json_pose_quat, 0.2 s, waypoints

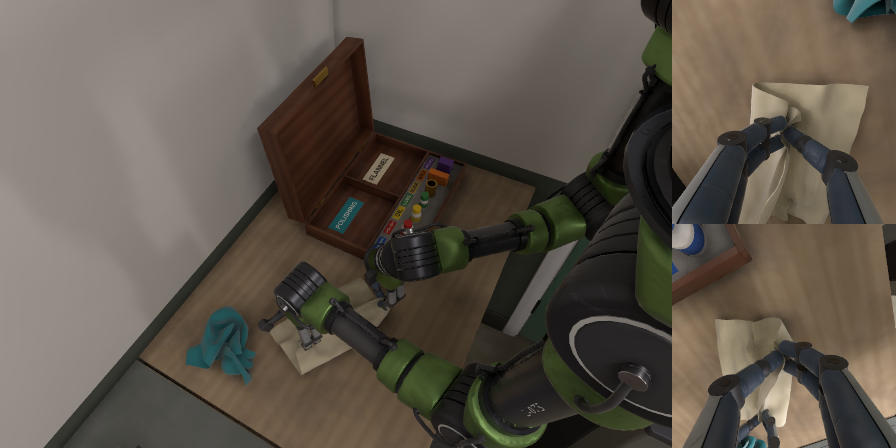R 369 -9 99, -3 1 -100, -94 34 4, 0, tips 0 -9 146, 12 3 147, -12 4 148. L 480 129 45, -20 10 -98, 87 -45 -22, 0, tips 0 8 146, 12 -5 148, -12 -5 147. Base. Camera 190 446 983, 33 -52 -79, -87 -50 -3
{"right": {"position": [0.369, -0.009, 0.099], "rotation": [0.010, 0.574, -0.819, -0.016], "gripper": 0.000, "thumb": [0.000, -0.009, 0.146], "index": [0.012, 0.003, 0.147], "middle": [-0.012, 0.004, 0.148]}, "left": {"position": [0.480, 0.129, 0.045], "rotation": [0.096, -0.849, -0.516, 0.057], "gripper": 0.000, "thumb": [0.000, 0.008, 0.146], "index": [0.012, -0.005, 0.148], "middle": [-0.012, -0.005, 0.147]}, "base": [0.000, 0.000, 0.000]}

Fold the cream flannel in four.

{"right": {"position": [0.365, -0.008, 0.095], "rotation": [0.010, 0.570, -0.822, -0.016], "thumb": [0.000, 0.000, 0.142], "index": [0.012, -0.005, 0.144], "middle": [-0.012, -0.005, 0.144]}, "left": {"position": [0.467, 0.142, 0.062], "rotation": [0.076, -0.847, -0.525, 0.048], "thumb": [0.000, -0.002, 0.142], "index": [0.012, 0.004, 0.144], "middle": [-0.012, 0.003, 0.144]}}
